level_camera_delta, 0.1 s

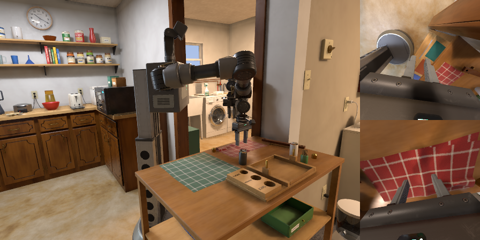R 334 379 1082, 0 100 0, -83 0 -55, 56. L 340 281 1331, 0 100 0, 79 0 -61, 22. Base. Camera 1273, -1 21 98, 100 4 0

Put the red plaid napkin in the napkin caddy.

R497508499500502500500 L500500500 B500500500
